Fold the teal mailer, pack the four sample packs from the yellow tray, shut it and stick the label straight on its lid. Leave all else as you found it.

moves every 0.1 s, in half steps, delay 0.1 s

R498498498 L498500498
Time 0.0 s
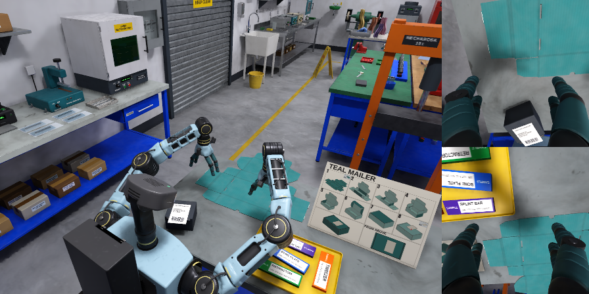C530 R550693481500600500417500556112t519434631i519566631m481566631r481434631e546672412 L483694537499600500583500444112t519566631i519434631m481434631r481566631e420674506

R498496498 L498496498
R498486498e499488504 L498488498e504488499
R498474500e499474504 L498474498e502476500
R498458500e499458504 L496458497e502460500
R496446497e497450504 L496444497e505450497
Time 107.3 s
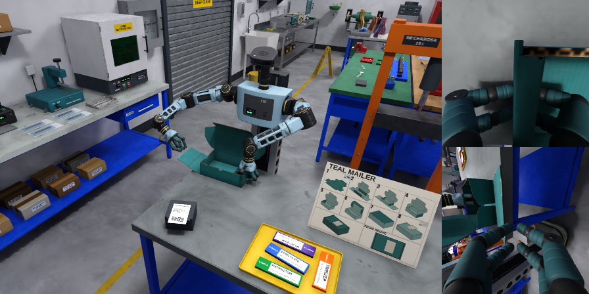C530 R446724624571559462448581528004t519490631i519510631m481510631r481490631e449680706 L538733561500600500411500546006t519513606i519492604m481491603r481512605e607646574

R525542483494500489500e505520482 Li500503499
R533518483493500491500 Lr500497499
R535498481493500491500 Lt500499500
R533480485 Lt499500500i500502499
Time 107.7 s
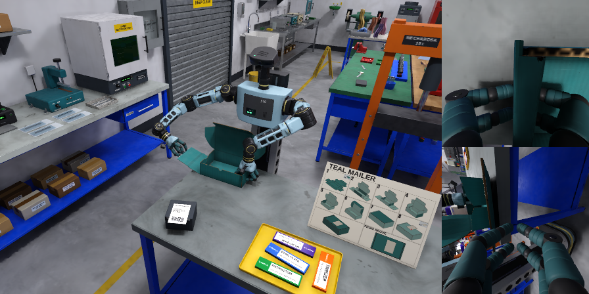C530 R449730621575553461453585525004t519490631i519510631m481510631r481490631e450682704 L538733561500600500411500546005t519513606i519492604m481491603r481512605e607646574

R528464486498500498500 Lt499500500
R524452487505500509500 Lt501500500
R522444489511500520500 Lt501499500
R520444489516500529500 Li500503499
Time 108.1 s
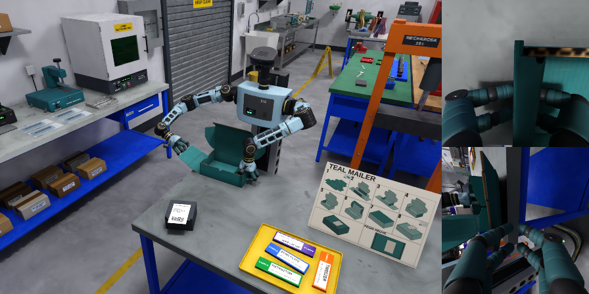C530 R454724619575553461453585524004t519490631i519510631m481510631r481490631e449679706 L538733561500600500411500546006t519514606i519492603m481491603r481512605e607646574

R518448491518500531500r500499501 Lt500499499r500496498
R513464494513500524500
Lr500497499
R504492499
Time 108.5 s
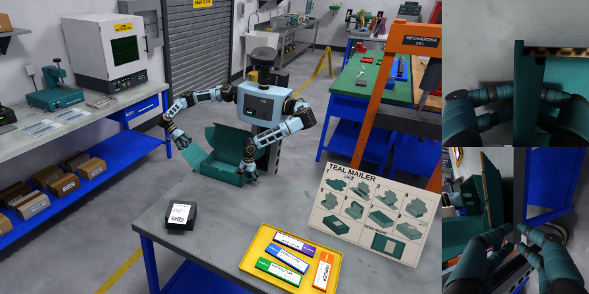C530 R457717618565567466440574531004t519490631i519510631m481510631r481490631e448675708 L538733561500600501411500546006t519514606i519492603m481491603r481512605e607646574

hold
Lm500504499r500496499
hold
Rt500498501i500503501m500503501r500497501
Rt500484504i500516504m500516504r500484504
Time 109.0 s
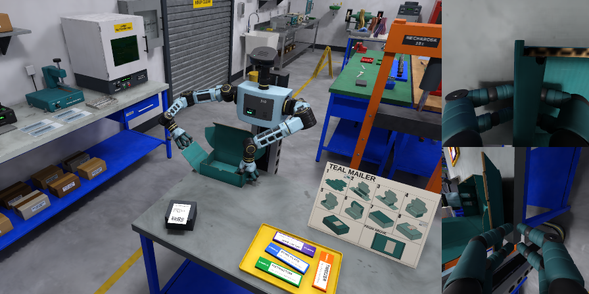C530 R457717617565568466439573531004t519490631i519510631m481510631r481490631e448675707 L538733561500600500411500546006t519514606i519492603m481492603r481512605e607646574

Rt500464504i500536504m500536504r500464504 Lr500496498
Rt500455500i500548500m500548500r500451500
Rt500460496i500543496m500543496r500457496 Lt500499500
Ri500527495m500527495
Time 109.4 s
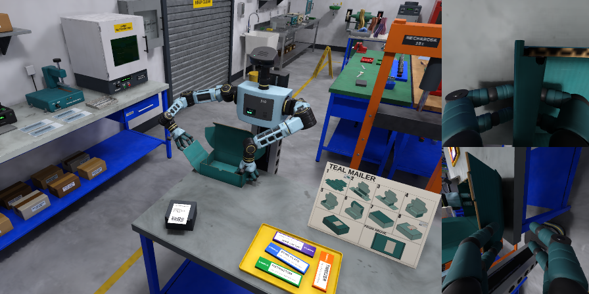C530 R457717617565568466439573532079t519451635i519547635m481547636r481453636e448675707 L538733561500600501411500546006t519514606i519492603m481492603r481512605e607646574

Rt500487496
Rt500492497 Lm500504498
Rt499494498
hold
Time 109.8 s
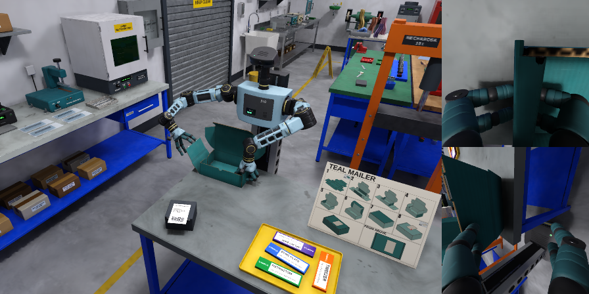C530 R457717617565568466439573532112t519434631i519565631m481565631r481435631e448675707 L538733561500600500411500546006t519514606i519492603m481492603r481512605e607646574

Lm500503499r500497499
Li500502499
R509494491498500498500t500508501i500493500m500493500r500507500 Lt499500500
R539472457494500489500t500514501i500488500m500488500r500512500 Lm500502499
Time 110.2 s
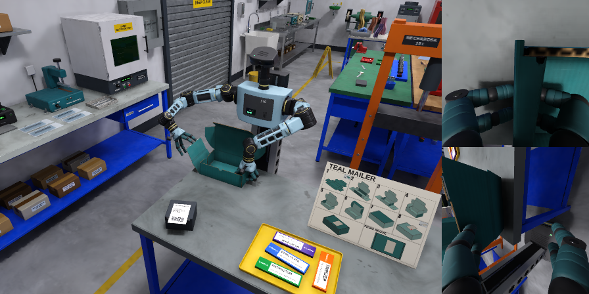C530 R457717617565568466440573531112t518433631i519564631m481564631r481435631e448675707 L538733561500600500411500546006t519514607i519492603m481492603r481512605e607646574

R572452422491500480500i500488500m500489500r500512500
R600446400489500478500t500511500i500489500m500489500r500511500
R606456401489500480500t500510500i500489500m500489500r500511500 Lt501499500m500503499
R579472431t500510497i500489496m500489498r500511497 Li500503499
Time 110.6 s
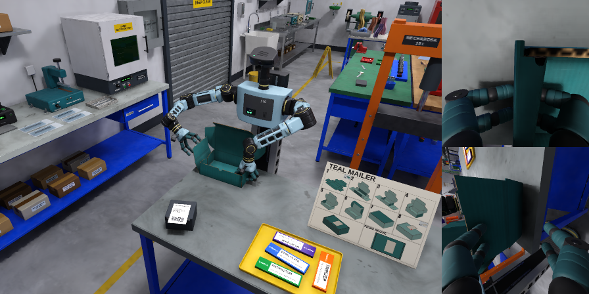C530 R468710605571560463447580528087t518449632i519552631m481552632r481448632e449677701 L538733561500600500411500546006t518514607i519492603m481491603r481512605e607646574

Rt500510491i500489491m500490492r500511491
R516496488498502498500t500508490i500491491m500491491r500508491 Lt500499499
Rt500515498i500478496m500478498r500522497 Li500502499
Rt500524493i500465487m500463489r500535488
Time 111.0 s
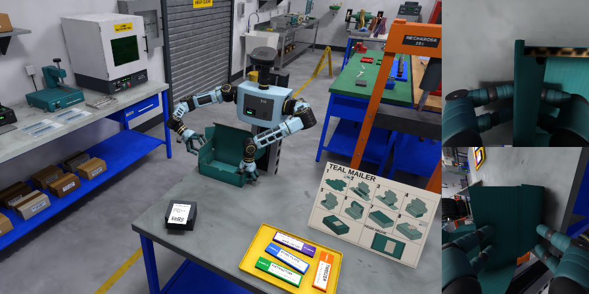C530 R476707599573556462450583526056t518464623i519536624m481536625r481464624e449680695 L538733561500600500411500546006t519514607i519492603m481492603r481512605e607646574

Rt501527489i500461479m500458481r500540480
Ri500472482m500470482r500528482
Rt500479500i500526503m500527500r500474502
Rt499470504i500533510r500469506
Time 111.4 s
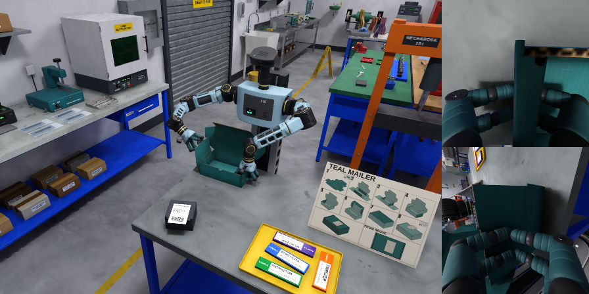C530 R476707599573556461450583526004t520484615i519504610m481508616r481492614e449680695 L538734561500600501411500546006t519514607i519492603m481492603r481512605e607646574

Rt499468503i500532509
Rt499480499i500516502m500514500
Rt499486499
Rt499488498
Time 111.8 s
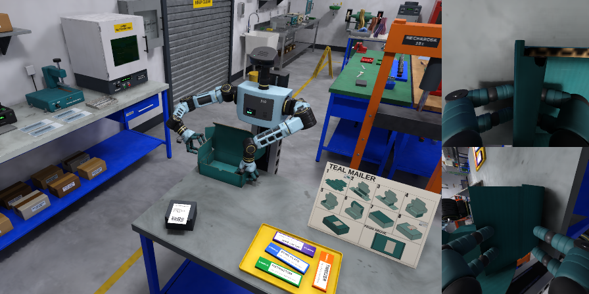C530 R476707599573556461450583526058t518461620i519535619m481536619r481465619e449680695 L538734561500600501411500546006t519514607i519492603m481492603r481512605e607646574

hold
Rt500490497
R523502481503500507500t500491497
R551504455508500515500e503494452
R563514443516500529500t500491497e506488432
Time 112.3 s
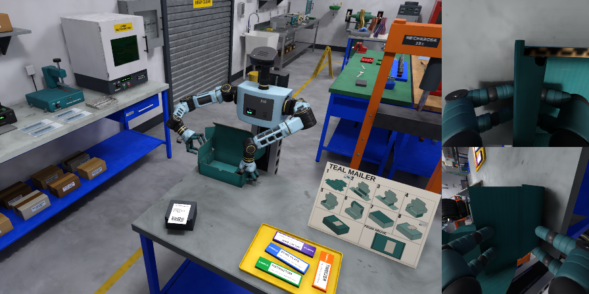C530 R477708598573557462450582527059t518461620i519536619m481537619r481464619e449680695 L538733561500600500411500546006t519514607i519492603m481491603r481512605e607646574

R556522448522500540500e507478426
R538532465527500551500t500490498
R521536481530500559500t500490498
R510530489525502550500
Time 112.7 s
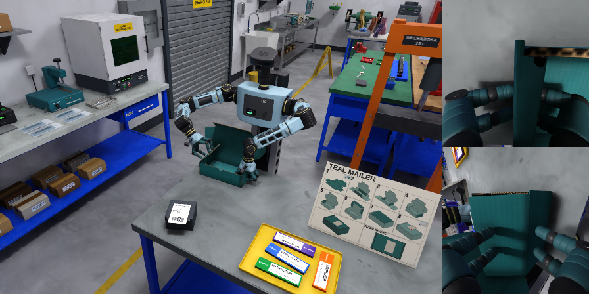C530 R486712590558576471433565536058t518463619i519536619m481537619r481464619e451676681 L538734561500600500411500546006t519514606i519492603m481492603r481512605e607646574

hold
hold
Rt501491498
hold
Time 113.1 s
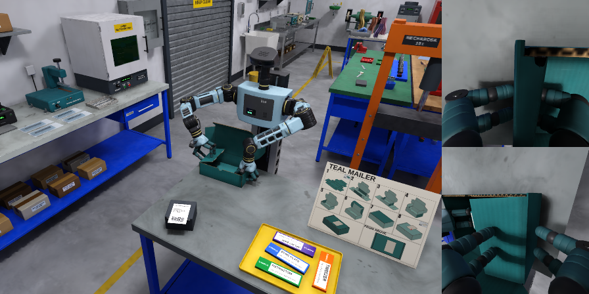C530 R486715589543587477423549541058t518463619i519536619m481537619r481463619e452674677 L538734561500600500411500546006t519514607i519492603m481492603r481512605e607646574

Rt501496499
R502506500503500507500t500499500 Li500502500
R502516502515500524500t499500500
R504524503524500542500
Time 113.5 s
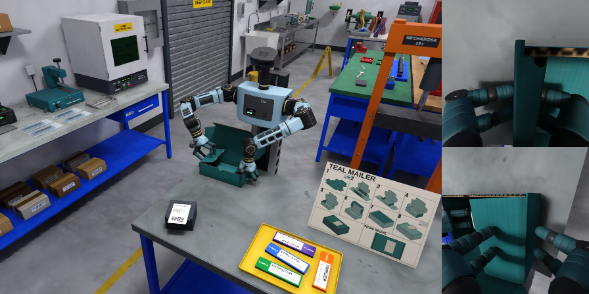C530 R486716589542588478422547542057t519463619i519536619m481537619r481463619e452673676 L538734561500600501411500546006t519514607i519492603m481492603r481512605e607646574

R506528501527500551500
R506526499522500544500r500501500
R504518499514500530500t501500500
R502510500
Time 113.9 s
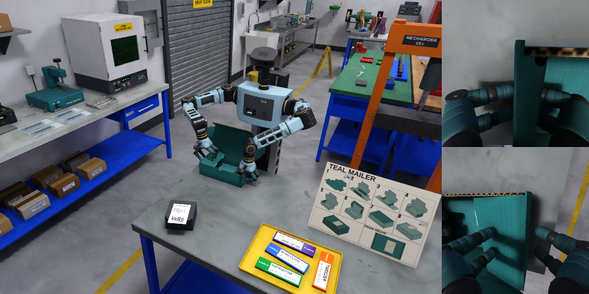C530 R486720589521597489414523546057t518463619i519536619m481537619r481463619e455670669 L538734561500600500411500546006t519514607i519492603m481492603r481512605e607646574

R502504500503500507500
hold
Rt500500501
hold
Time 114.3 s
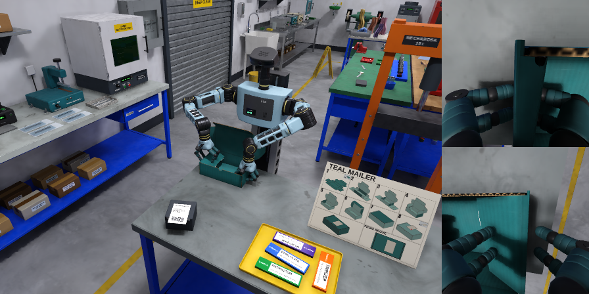C530 R487721589514599492413516547057t519463619i519536619m481537619r481464619e456669667 L538734561500600500411500546006t519514607i519492603m481492603r481512605e607646574

R502508500503500507500
R504518499508500515500
R507528497511500522500r500500501 Lt500500501
R507534495513500524500 Lt500500501
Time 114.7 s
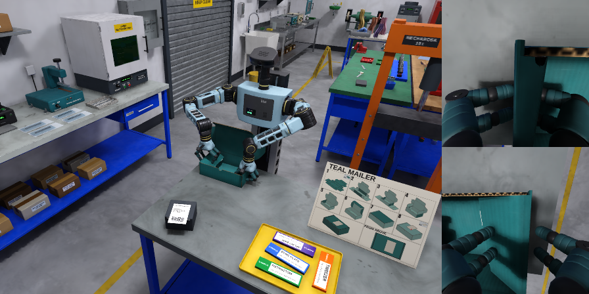C530 R487723589508600496412509547057t519463619i519536619m481537619r481464619e457669664 L538734561500600500411500546006t519514607i519492603m481492603r481512605e607646574

R507530497509500518500 Lt500499500
R504518499506500511500 Lt500499499
Rt500501499 Lt500500499i500501500m500502500r500497499
Lr500498499
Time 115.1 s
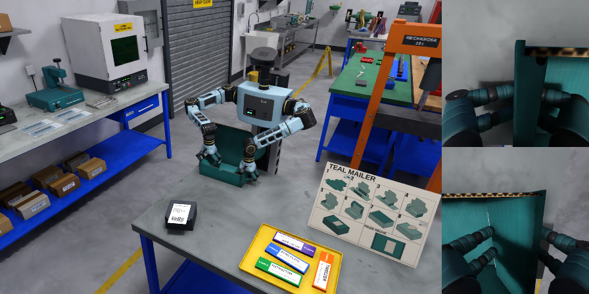C530 R487727589500600500412500547057t519463619i519536619m481537619r481464619e460669660 L538734561500600500411500546006t519514607i519492603m481492603r481512605e607646574

hold
Lt500499499i500502499m500503498r500496498
R500502502i500490492m500490492r500499500 Lt500498498i500504498m500504497r500495497
R499504504500502500500i500488490m500488490 Lr500494497
R497508508m500489491 Lt500498499m500505498
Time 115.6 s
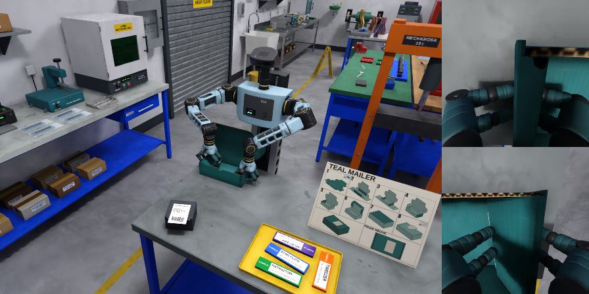C530 R487727589500600500412500547052t519464619i519532616m481532616r481463619e460669660 L538734561500600500411500546006t519514606i519492603m481492603r481513605e607646574

R490514511t500502500i500500501m500499501r500503500
R488518512t500513496i500490499m500490499r500520494 Lm500504498
R484520512t500521492i500480492m500481494r500531487 Lr500495498
R484522512t500514494i500484493m500483492r500522491 Li500503499
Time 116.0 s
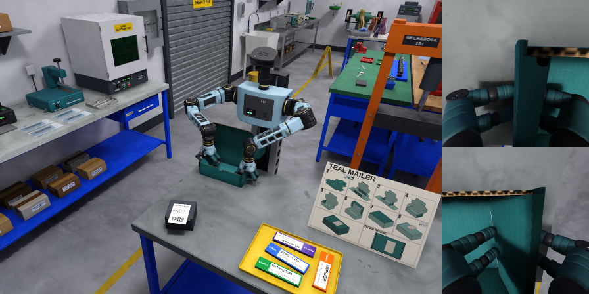C530 R486729590500600500412500548037t519470617i519524612m481524613r481471618e459670662 L538734561500600501411500546005t519514606i519493603m481492603r481512605e607646574

R487518508t500512489i500486488m500486488r500517485 Lt500499500i500502499m500503499r500496498
R493516503t500515488i500482488m500481487r500518483
Rt500504499i500501503m500501503r500501498
R502506500i500505506m500504506 Lm500502499r500497499
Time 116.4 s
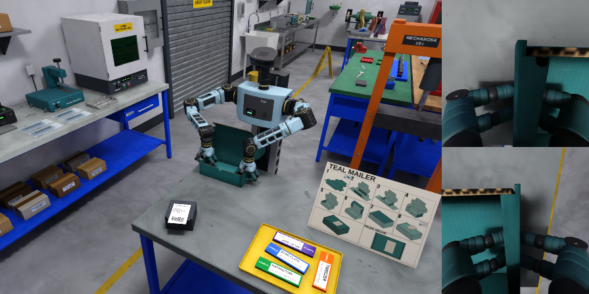C530 R483732592500600500412500548004t519488606i519508603m481509604r481489606e458671663 L538734561500600501411500546006t519514607i519492603m481492603r481512605e607646574

Ri500507507m500507507 Li500501500
Rt499499502i500506505r500498502 Lt500499500
Rt499499500i500502501m500502501 Lt500500499
Ri500499499m500500499 Lt500500499
Rm500499498
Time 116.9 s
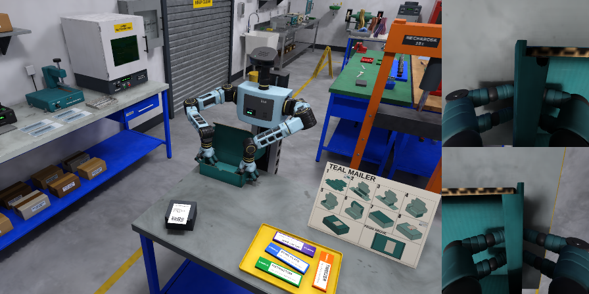C530 R484732591500600500412500548013t518486609i519515610m481515609r481486610e458672663 L538734561500600501411500546006t519514606i519492604m481492603r481513605e607646574

Rm500499499 Lt500498500i500503499m500503499r500495498
R500504500r500500499 Lt500497499i500504497m500505497r500494497
R502512500
R502518500 Lt500498499i500503498m500504498r500495497
R502520500 Lt500499500i500502499m500503499r500496498
R500518500
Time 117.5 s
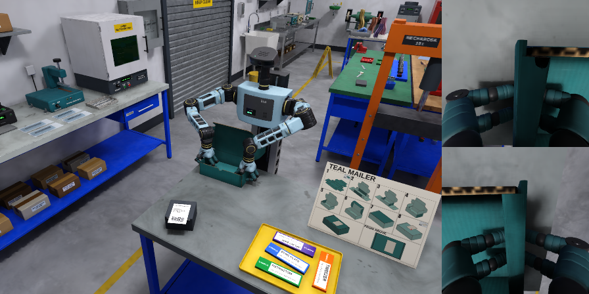C530 R484734591500600500412500548013t518485609i519514609m481514609r481486609e458673663 L538734561500600501411500546005t519514607i519492603m481492603r481512605e607646574

R500514500 Lt500501500i500501500m500502499r500497499
Rt500501500
hold
Rm500499500r500501501 Lt500499499
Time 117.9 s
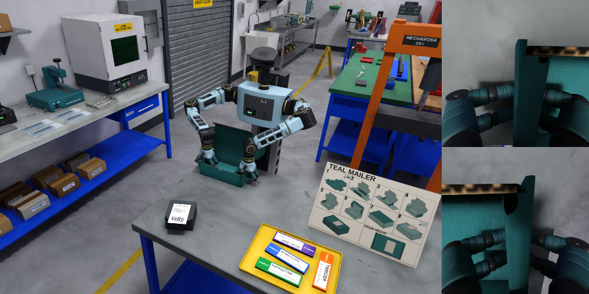C530 R484735591500600500412500548012t519486609i519514609m481514609r481486610e458673663 L538734561500600501411500546006t519514607i519492603m481492603r481512605e607646574

Rt501501500 Lt500497499i500503498m500504498r500495497
R500512502 Li500504498r500494497
hold
Rt500504497i500493496m500493496r500507496 Lt500499500i500502499r500496498
R500514502t500510492i500485488m500485488r500515488 Lm500503499
Rt500514487i500479480m500479480r500521479 Lt500501500i500501500m500502500r500497499
R500514502i500480481r500520480
Rt500508493i500483484m500483484r500515486 Li500501500m500501499r500498499
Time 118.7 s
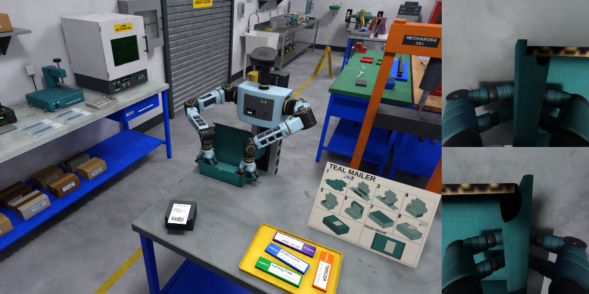C530 R484735591500600500412500548003t519491605i519510608m481511608r481492606e459673663 L538734561500600501411500546006t519514607i519492604m481492604r481513605e607646574

R502514500t500506496i500486487m500485487r500512489 Lt500499500i500501499m500502499r500497499
R502516500t500505497i500488489m500487489r500510491 Lt500498499i500503498m500503498r500495497
Ri500489491m500489491r500509493 Lt500497499m500504498
Rt500504498i500490492m500490492r500508494 Lt500498499
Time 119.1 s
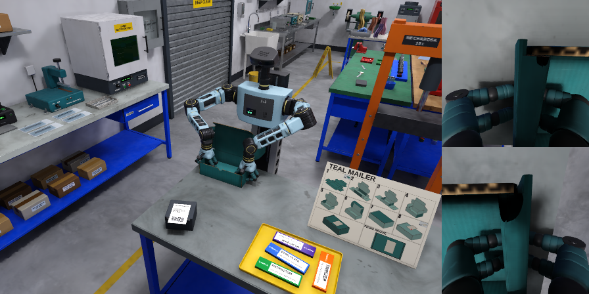C530 R484735591499600500412499548003t519491606i519510608m481511608r481492607e459673663 L538734561500600501411500546006t519514607i519492604m481492603r481513605e607647574

Rt500503498i500491493r500507494 Lr500496498
Rm500491493 Lt500499500i500502499m500503499
Ri500491493r500506494 Lt500500499m500502499r500497499
Lt500501500i500501499
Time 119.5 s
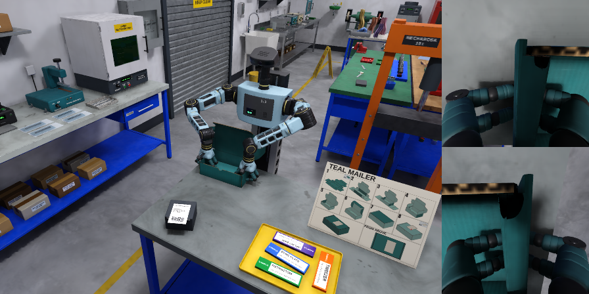C530 R484735591499600500412499548004t519491606i519511608m481511608r481491607e459673663 L538734561500600501411500546006t519514607i519492604m481492604r481513605e607647574

Rt500503498r500506495 Li500501500
Lt500499500i500502499m500503499r500496498
R502512500t500502499i500494496m500494496r500505497 L500506502m500502499r500497499
R502502500t500501500i500499499m500499499r500501499 L500502500t500499500i500501500m500501500r500499500
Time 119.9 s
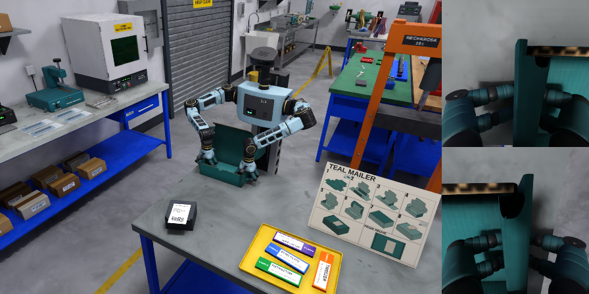C530 R484735591499600500412499548004t519491606i519511608m481511608r481491607e459673663 L538734561500600501411500546007t519515607i519492604m481492604r481513605e607647574

R502492500t500499500i500502500m500502500r500498500 L500494500t500502500i500498500m500498500r500502500
R500482500t500496500i500503500m500503500r500496500 L500486500t500504500i500496500m500496500r500504500
R500462502t500493500i500506500m500506500r500492500 L500466502t500507500i500491501m500491501r500507500
R501422504t500482504i500516503m500516503r500481504 L501426504t500517508i500482509m500481509r500517508
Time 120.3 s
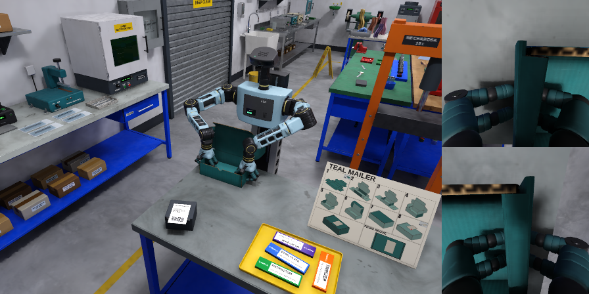C530 R484734591500600500412499548010t519488607i519514608m481514608r481488608e458672663 L538733561500600501411500546012t519517607i519489604m481489604r481516606e607645574

R505388505t500480507i500516505m500516505r500480506 L503390507t500518508i500483509m500483509r500519509e519450511
R503366505t500483507i500512505m500512505r500484506 L501366504t500518508r500518509e518442515
R502374502t500495503m500505503r500494503 L502372502t500513505i500491504m500494503r500505503e516448517
R500414502t500499501 L502410502t500501500i500494503m500497502r500500499
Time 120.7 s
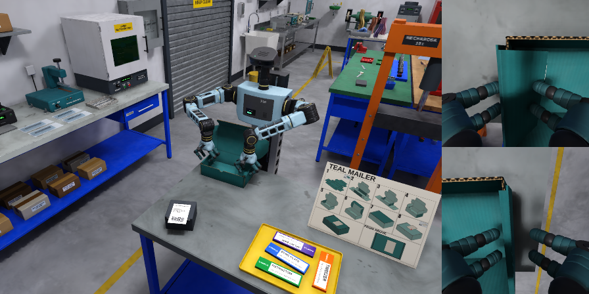C530 R484716591500600500412500548043t519470614i519529613m481529613r481470614e457664663 L538715561500600500411500546045t519534617i519472613m481472613r481532616e611636576

R500456502 Lt500496497i500498501r500498498
R500484500 Lt500494496
hold
hold
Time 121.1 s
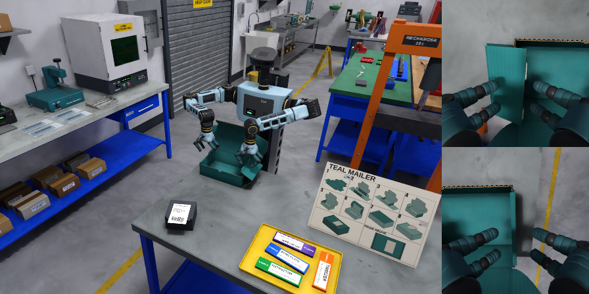C530 R484708591500600500412500548044t519469614i519530614m481530614r481470614e457662663 L538707561500600500411500546045t519531615i519469614m481470614r481530614e612634577

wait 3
R501500504 L504500503
hold
hold
L504498503
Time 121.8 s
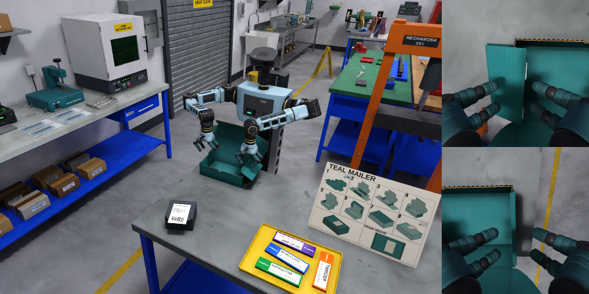C530 R484708592500600500412500548044t519469614i519530614m481530614r481470614e457662663 L539707561500600500411500546045t519530614i519470614m481470614r481530614e612634577

hold
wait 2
R502532500 L526500488513502524500t500506505i500494505m500494505r500506505
R502564498 L551500473527502549500
R505590497 L571502460536502568500
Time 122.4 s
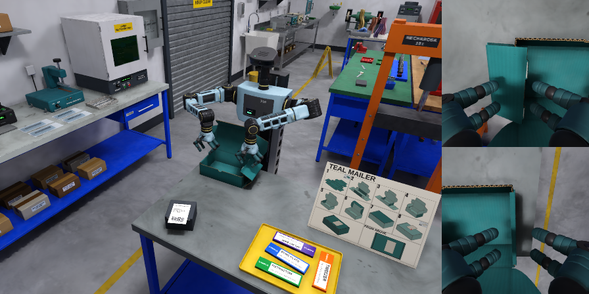C530 R484711592500600500412500548044t519469614i519530614m481530614r481470614e457664663 L540707561494600503412493547050t519533617i519467616m481467617r481533616e621637576

R505596497 L575506459540502573500
R504592499 L562518465541502575500
R502582502 L544532476541502575500
R500566502 L526546486541500577500
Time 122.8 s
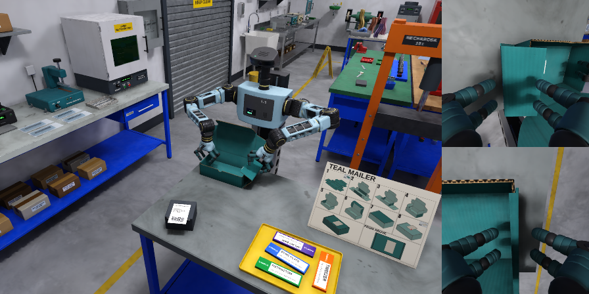C530 R484726591500600501412499548044t519469614i519530614m481530614r481470614e458670663 L551708554455586526425448541057t519536619i519464619m481464619r481536619e644652577

R500550502 L513554494538498572500e535582511
R498538502 L487552506530496557500e504562501
R500530502 L463544519520496539500
L454526525
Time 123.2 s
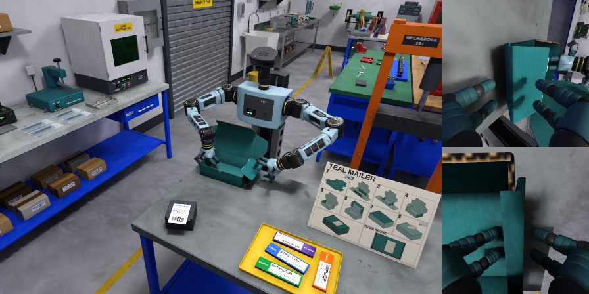C530 R484734591500600501412499548044t519469614i519530614m481530614r481470614e459673663 L553715553430559539448419529057t519536619i519464619m481464619r481536619e649662579

R497512504 L456512526503500507500
L462498523494500489500
L466490521486500474500
L467484519478500460500
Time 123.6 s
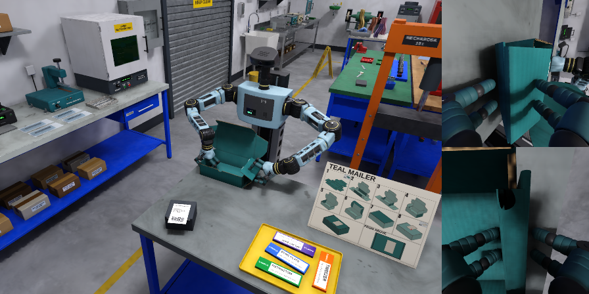C530 R485735591500600500412500548044t519470614i519530614m481530614r481470614e459673663 L546719557425552541454415525057t519536619i519464619m481464619r481536619e645665577

L463484521473500451500
Rr500499501 L461486520470500447500
L461490520468500445500
L463496519468500443500e400416491
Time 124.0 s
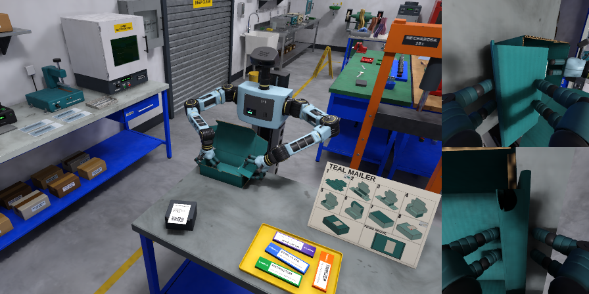C530 R485735591500600500412500548044t519470614i519530614m481530614r481470614e459673663 L540717561444577531433436537057t519536619i519463619m481463619r481536619e635652574

L467500517468500445500e393416500
L478500511476498458500i500501499m500500499e417440504
Le451466505
L495498503m500501499
